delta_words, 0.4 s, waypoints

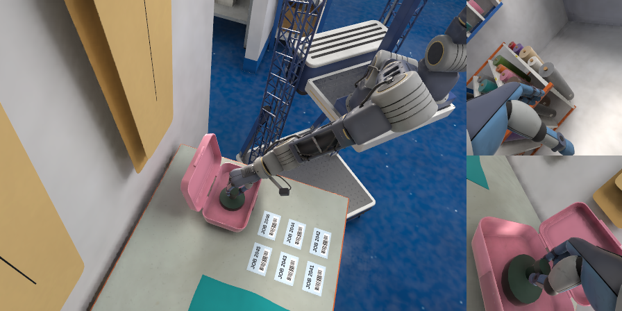R 84 901 506, -23 97 -5, -95 -23 -19, 8, tips 12 24 104, 13 52 105, 6 38 53, -8 36 47. L 793 387 398, -53 -15 -84, -85 11 52, 81, tips 13 10 103, 18 -89 104, 3 -89 105, -11 -90 102. Camera 953, 7 81 58, 100 -9 0

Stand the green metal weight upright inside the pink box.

R down 1 tipaway 0 close 8t502509497i502490496m500500500r500499501 L right 0 tipaway 0
